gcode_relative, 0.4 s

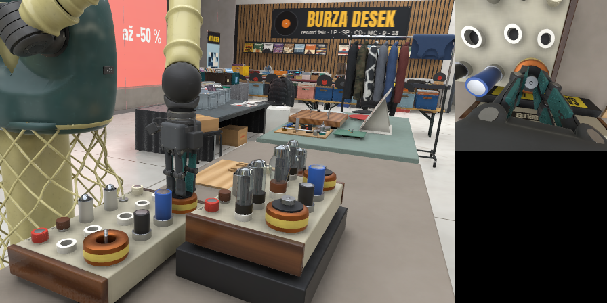R 642 -402 126, 0 0 -100, 32 95 0, 21. Base. Camera 942 -1129 409, -25 94 -25, 96 27 4

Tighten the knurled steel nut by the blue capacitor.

G91 G1 X-0.8 Y0.0 Z0.1 A0.3 B-0.2 C-0.4 S38.8
